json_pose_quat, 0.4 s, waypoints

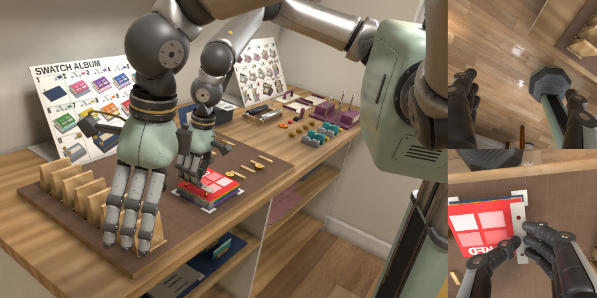R 495 -22 89, 0 0 -100, 47 88 0, 2, tips 0 -11 144, 23 9 146, 0 9 146, -23 9 146. L 494 404 269, 0 0 -100, 0 -100 0, 126, tips 0 76 145, 23 -74 147, 0 -74 147, -23 -74 147. Base. Camera 355 875 610, 8 -90 -43, -98 -15 14
{"right": {"position": [0.495, -0.022, 0.089], "rotation": [0.000, -0.242, -0.970, 0.000], "gripper": 0.002, "thumb": [0.000, -0.011, 0.144], "index": [0.023, 0.009, 0.146], "middle": [0.000, 0.009, 0.146], "ring": [-0.023, 0.009, 0.146]}, "left": {"position": [0.494, 0.404, 0.269], "rotation": [0.001, 1.000, 0.000, -0.001], "gripper": 0.126, "thumb": [0.000, 0.076, 0.145], "index": [0.023, -0.074, 0.147], "middle": [0.000, -0.074, 0.147], "ring": [-0.023, -0.074, 0.147]}, "base": [0.000, 0.000, 0.000]}

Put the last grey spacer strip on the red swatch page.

{"right": {"position": [0.491, -0.024, 0.085], "rotation": [0.003, -0.236, -0.972, 0.002], "gripper": 0.001, "thumb": [0.000, -0.002, 0.140], "index": [0.023, 0.005, 0.144], "middle": [0.000, 0.005, 0.144], "ring": [-0.023, 0.004, 0.144]}, "left": {"rotation": [0.001, 1.000, 0.000, -0.002]}}
